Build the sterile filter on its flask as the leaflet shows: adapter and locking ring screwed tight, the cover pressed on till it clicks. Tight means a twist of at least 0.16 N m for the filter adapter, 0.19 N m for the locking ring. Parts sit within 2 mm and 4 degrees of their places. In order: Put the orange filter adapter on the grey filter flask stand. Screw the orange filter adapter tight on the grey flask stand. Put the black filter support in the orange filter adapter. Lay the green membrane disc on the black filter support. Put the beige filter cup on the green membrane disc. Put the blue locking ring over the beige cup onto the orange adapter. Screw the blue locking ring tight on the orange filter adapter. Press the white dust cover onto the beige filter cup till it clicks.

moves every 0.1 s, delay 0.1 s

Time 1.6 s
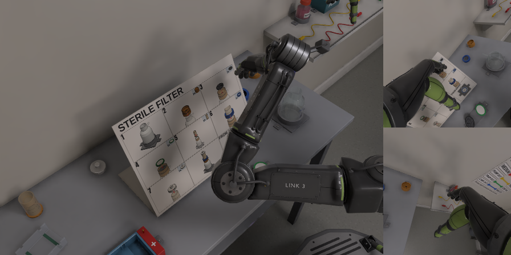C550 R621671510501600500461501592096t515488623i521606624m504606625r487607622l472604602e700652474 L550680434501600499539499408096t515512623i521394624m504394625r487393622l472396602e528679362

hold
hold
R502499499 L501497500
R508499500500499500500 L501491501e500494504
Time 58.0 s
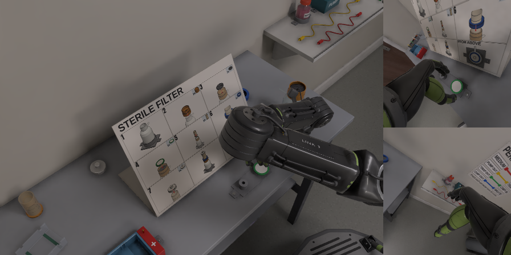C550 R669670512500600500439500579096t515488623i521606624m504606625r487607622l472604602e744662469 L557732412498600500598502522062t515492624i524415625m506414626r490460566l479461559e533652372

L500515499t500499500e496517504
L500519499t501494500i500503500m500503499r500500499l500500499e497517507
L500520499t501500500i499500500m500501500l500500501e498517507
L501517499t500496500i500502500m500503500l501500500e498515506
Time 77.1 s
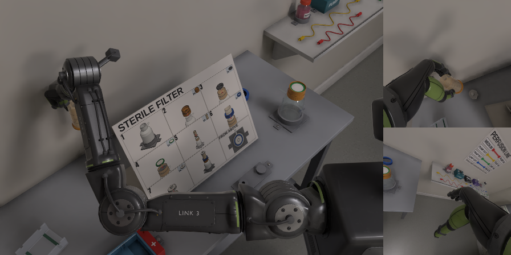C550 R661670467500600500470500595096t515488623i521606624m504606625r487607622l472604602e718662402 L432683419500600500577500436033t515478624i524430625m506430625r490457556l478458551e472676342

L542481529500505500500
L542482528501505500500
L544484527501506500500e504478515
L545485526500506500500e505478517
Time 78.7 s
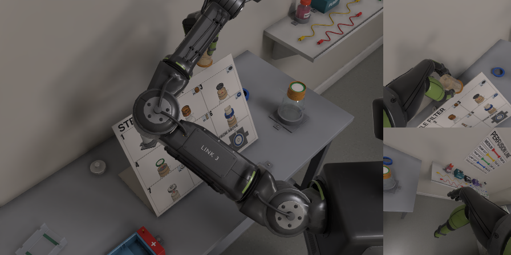C550 R662670467500600500470500595096t515488623i521606624m504606625r487607622l472604602e718662402 L516665460500600500551500414033t515478624i524430625m506430625r490457556l478458551e488643376

L553501509500506500500e523487523
L553502508500506500500e524489522
L552504507500505499500e525491522
L552506506500505499500e526492522
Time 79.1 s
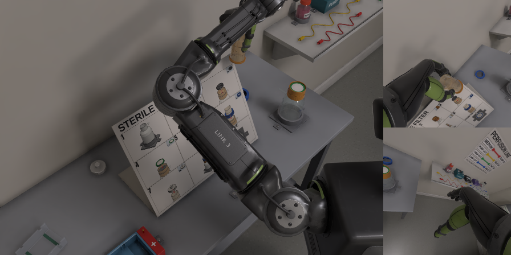C550 R662670467500600500470500595096t515488623i521606624m504606625r487607622l472604602e718662402 L540666464499600500544500410033t515478624i524430625m506430625r490457556l478458551e498637386

L551508505500505500500e527494521
L551511504500505500500e528496521
L551515503500505499500e528498521
L549518503501504499500e529500520
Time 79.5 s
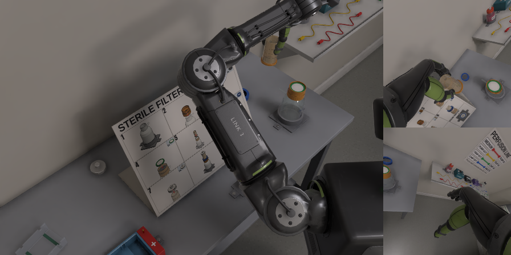C550 R662670467500600500470500595096t515488623i521606624m504606625r487607622l472604602e718662402 L563671467500600500537500407033t515478624i524430625m506430625r490457556l478458551e510634396

L545524502501504500500e528504519
L540529502500503500500e526508519
L531531501500502499500e520510516
L520531500500502499500e512511512
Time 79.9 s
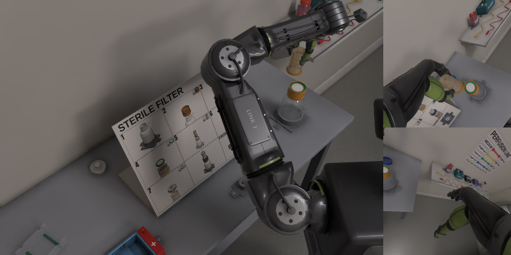C550 R662670467500600500470500595096t515488623i521606624m504606625r487607622l472604602e718662402 L583683468500600500532500405033t515478624i524430625m506430625r490457556l478458551e523636404

L510527499500502500500
R498498498 L504521499
L501513499
L500505499
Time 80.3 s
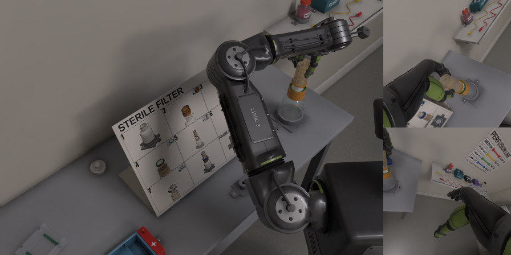C550 R662670467500600500470500595096t515488623i521606624m504606625r487607622l472604602e718662402 L587694468500600500530500405033t515478624i524430625m506430625r490457556l478458551e526640409

hold
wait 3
L498499499
L497499498
L497499498
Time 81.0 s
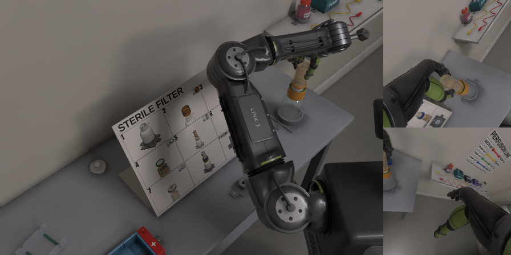C550 R662670467500600500470500595096t515488623i521606624m504606625r487607622l472604602e718662401 L587695469500600500530500405033t515478624i524430625m506430625r490457556l478458551e526641409

hold
hold
L500504500
L501509501
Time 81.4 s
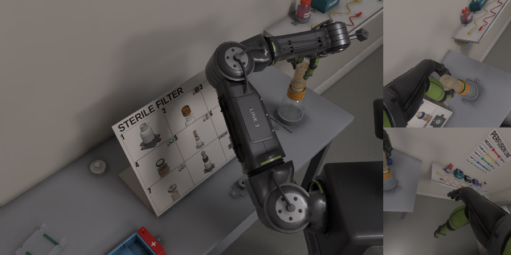C550 R662670467500600500470500595096t515488623i521606624m504606625r487607622l472604602e718662401 L587695468500600500530500405033t515478624i524430625m506430625r490457556l478458551e526641409

L500510501
L499508500
L499504499
hold
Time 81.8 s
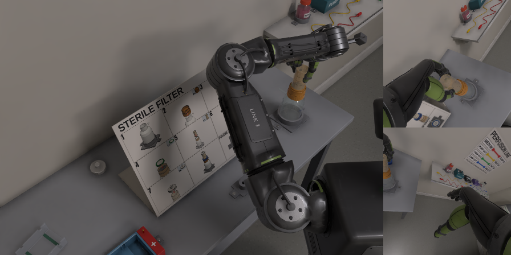C550 R662670467500600500470500595096t515488623i521606624m504606625r487607622l472604602e718662401 L587699469500600500530500405033t515478624i524430625m506430625r490457556l478458551e526643410

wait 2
Lt501491498i499505499m500504499
Lt501500500i500500501m500501500
Lt500502500i500498500m500498500
Lt500503500i500496500m500495500
Lt500509500i500489500m500488500r500501502l500501501
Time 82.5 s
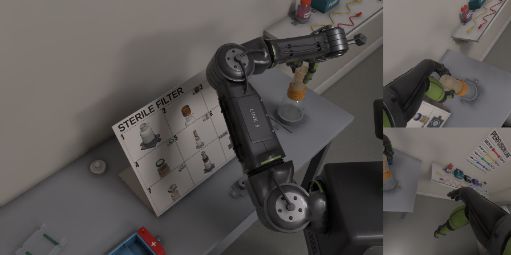C550 R662670467500600500470500595096t515488623i521606624m504606625r487607622l472604602e718662402 L587699469500600500530500405037t515481625i524429626m506429625r490457556l478458551e526643410

Lt500511500i500489500m500488500r500503503l501502505
L499499499t500507500m500493500r500501505l500501503
Lt500502500r500501503l501502503
Lr500500502l501502503
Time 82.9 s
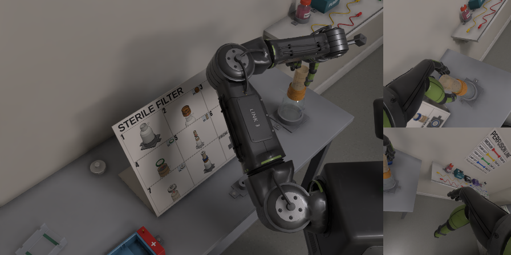C550 R662670467500600500470500595096t515488623i521606624m504606625r487607622l472604602e718662402 L587700469500600500530500405058t515491625i524417626m506417626r490459559l478460555e526643410

Lt500499500r500500502
Lr500500502
Lm501500500r500500502l500500502
Lr500500502
Lr500500502
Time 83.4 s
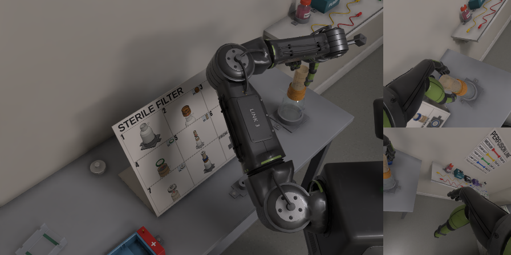C550 R662670467500600500470500595096t515488623i521606624m504606625r487607622l472604602e718662401 L587700469500600500530500405058t515490624i524417626m506417626r490459564l479462559e526643410

Lr500500502l500499501
L499494499
L499486498
L495479497500498500500
L487475494500495500500e495487491
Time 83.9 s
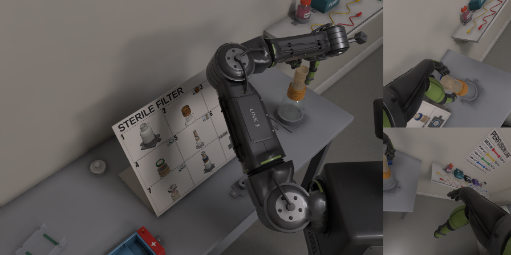C550 R662670467500600500470500595096t515488623i521606624m504606625r487607622l472604602e718662401 L587697469500600500530500405058t515490624i524417626m507417625r490459565l478461560e526642410

L474481493500490500500t500501500i500499500m500498500e488488489
L459495494500484500500e480497489
L451508502500480500500t500503500i500498500m500497500e480505493
L453517514500478500500e488510499
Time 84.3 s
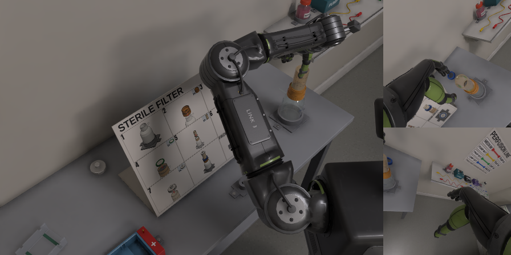C550 R662670467500600500470500595096t515488623i521606624m504606625r487607622l472604602e718662401 L576690467500600500545500411059t515490624i524416626m507415625r490459566l478461560e521638405

L460522524500477500500t500503500i500497500m500498500e499513507
L467527530500477500500e509517514
L473530532500477500500t500502500i500497500m500498500
L477534532500477500500
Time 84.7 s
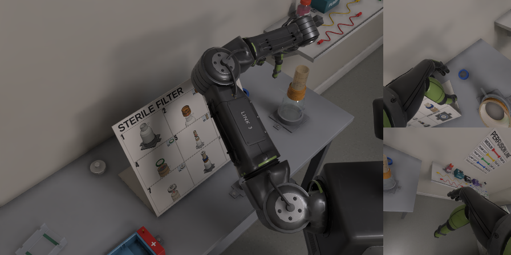C550 R662670467500600500470500595096t515488623i521606624m504606625r487607622l472604602e718662402 L558700476500600500572499431065t515493625i524413626m507413625r490459566l478461560e519644408

L481537530501477500500t500503500i500498500m500497500
L485541526501477501500
L490542519501478501500i500498500
L494539512501480500500t500501500
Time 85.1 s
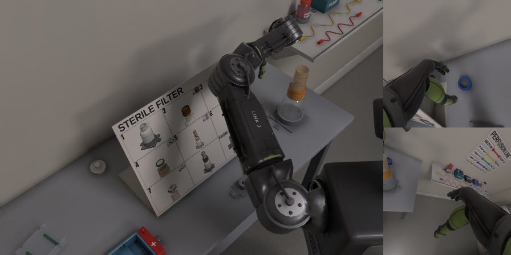C550 R662670467500600500470500595096t515488623i521606624m504606625r487607622l472604602e718662401 L549717490500600499592500461070t515496625i524411626m507410625r490459566l478461560e530657417

L496532506501484500500t500501500m499499500
L498524502500489500500e521518505
L499515500500494500500m500499500
L500505499
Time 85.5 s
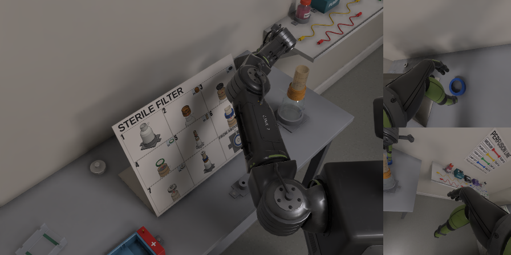C550 R662670467500600500470500595096t515488623i521606624m504606625r487607622l472604602e718662401 L547732494500600499599500485073t515497625i524409626m506409625r490459566l478461560e541668421

hold
hold
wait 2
Lt500502500i499497500m500499500r500501501
Lt500506500i498492500m499495500r500503512l501502505
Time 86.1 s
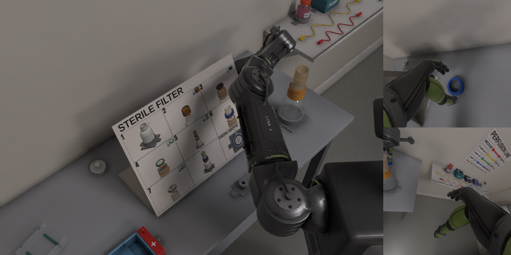C550 R662670467500600500470500595096t515488623i521606624m504606625r487607622l472604602e718662401 L548734494500600500599500487073t515497625i524409626m506409625r490459566l478461560e542669421

Lt500511499i498489499m498490500r498488541l501500525
Lt501512499i498492500m498488500r497453553l497476545
Li499495500m499490500r497436538l492441537
Lt500504499i499496499r499449512l493439514
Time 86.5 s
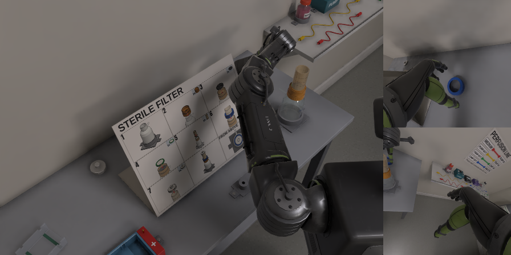C550 R662670467500600500470500595096t515488623i521606624m504606625r487607622l472604602e718662401 L548734494500600500599500487096t515510624i522397625m505397626r487432619l477449600e542669421

Lr501480500l497465497
Lr501491498l500488496
Ll500496498
Ll500497498
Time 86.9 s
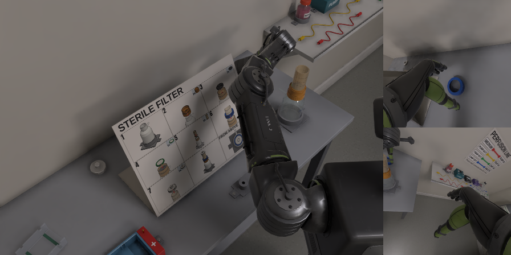C550 R662670467500600500470500595096t515488623i521606624m504606625r487607622l472604602e718662401 L548734494500600500599500487096t515512623i521396625m504394626r488395622l472399604e542669421

Ll500497499
Ll500499500
Lt500496501i500502500m500502499r500503500
L499505498t500492502i500505501m500505500r500506500l500503502
L498513498t500490501i500506500m500507500r500508500l500505503
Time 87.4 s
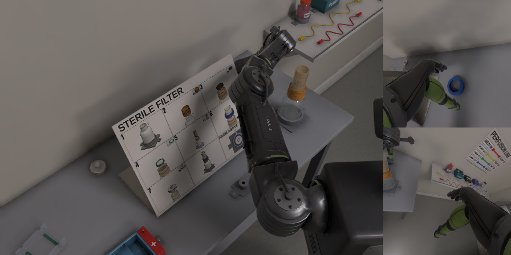C550 R662670467500600500470500595096t515488623i521606624m504606625r487607622l472604602e718662401 L548734494500600500599500487096t515511623i521397625m504394625r488394621l472396603e542669421

L497520498i500506499m500512500r500513500l500509505
L497522497t500496500i500506499m500512500r500506500l501509504
L498518498t500495500i500501499m499505500r500506500l500503501
L499513499t500497500l500502501
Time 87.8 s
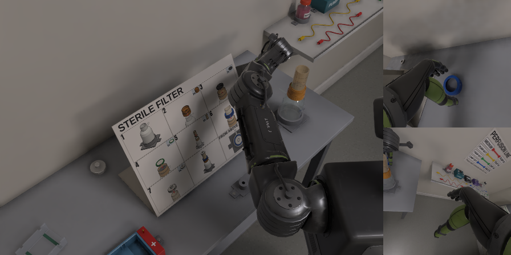C550 R662670467500600500470500595096t515488623i521606624m504606625r487607622l472604602e718662401 L547742493500600500599500487078t515501624i521408626m505407625r488407621l472406607e542674422

L500506498t500492501i500502500m500501500
L500502498t500498500i500501500m500501500
Lt500492500i500504500m500503500
Lt501488500i500506501m500504500r500505500l500504501
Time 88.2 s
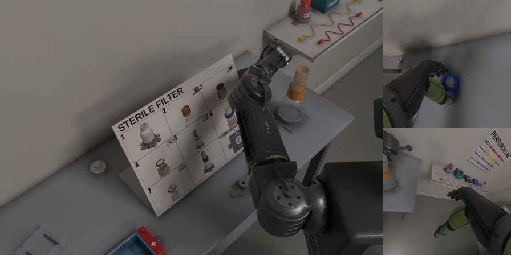C550 R662670467500600500470500595096t515488623i521606624m504606625r487607622l472604602e718662401 L547746493500600500599500487071t515495625i521409625m504409625r488409621l472407608e542676422

Lt501481499i500511501m500507500r500506500l500505501
Lt501482498i500511500m500508500r499507500l500506501
Lt501485497i500513498m500508499r499507500l500506500
Lt501486497i500514498m500508499r500506500l500506500
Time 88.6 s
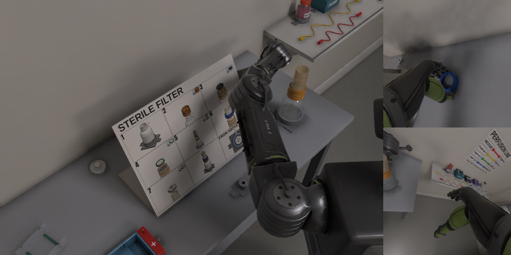C550 R662670467500600500470500595096t515488623i521606624m504606625r487607622l472604602e718662401 L547746493500600500599500487054t516483625i521413626m504414625r488415621l472413609e542676422

Lt500484497i500514499m500509499r500505500l500505500
Lt500482497
Lm501507500
hold
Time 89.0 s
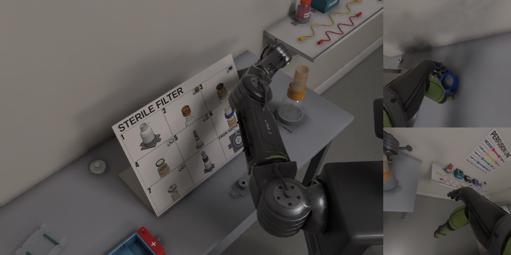C550 R662670467500600500470500595096t515488623i521606624m504606625r487607622l472604602e718662401 L547746493500600500599500487053t515484624i521416625m504416625r487422621l472420609e542676422

L499497499
L499490499
L499481498500499500500
L501473497500498500500t502481497
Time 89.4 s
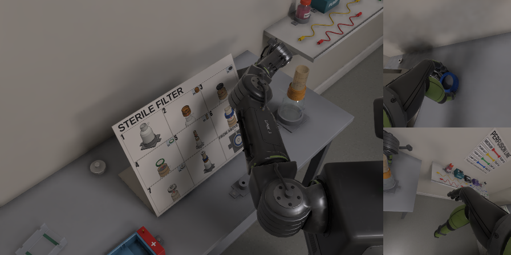C550 R662670467500600500470500595096t515488623i521606624m504606625r487607622l472604602e718662401 L547744493500600500599500487053t515484624i521416626m504416626r487422621l472421610e542676422

L503465497501497500500
L505457495500496500500e504476497
L509451492500496500500
L514449490500496500500
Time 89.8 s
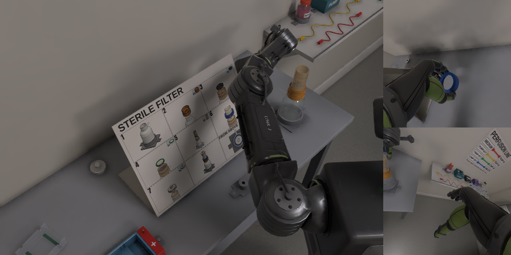C550 R662670467500600500470500595096t515488623i521606624m504606625r487607622l472604602e718662401 L548729492500600500600500491053t516484624i521416626m504416626r487422621l472421610e542667421

L517450488500496500500
L520452487500496500500
L522454485499495500500
L525456483499495500500e522479494
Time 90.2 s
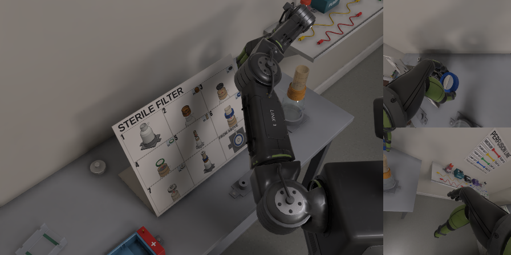C550 R662670467500600500470500595096t515488623i521606624m504606625r487607622l472604602e718662401 L556707488500600501600500497053t516484624i521416626m504416626r487422621l472421610e545656419

L528458481500496500500e523479494
L531462480500496500500e528477490
L533467478500495500500e535474487
L536473476500495500500e538475484
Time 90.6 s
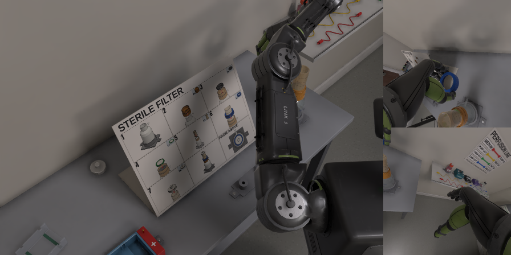C550 R662670467500600500470500595096t515488623i521606624m504606625r487607622l472604602e718662401 L569689480500600500600500504053t516484624i521416626m504417626r487422621l472421610e555646416

L536483477500496499500e536482485
L530500481500496499500t503481497i499512499m500506499e525494491
L521513485499497500500e513503499
L509517492499498500500e502508504
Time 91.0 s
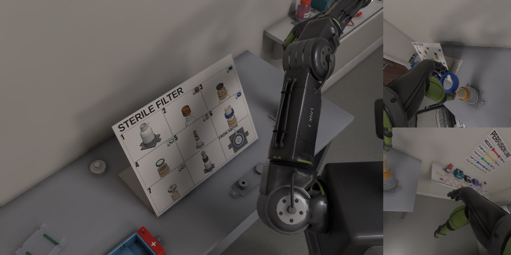C550 R662670467500600500470500595096t515488623i521606624m504606625r487607622l472604602e718662402 L585682471500600501599500512053t516484624i521416625m504417626r487422621l472421610e569638410

L502514497e498509506
L500507498
Lt500481497
hold
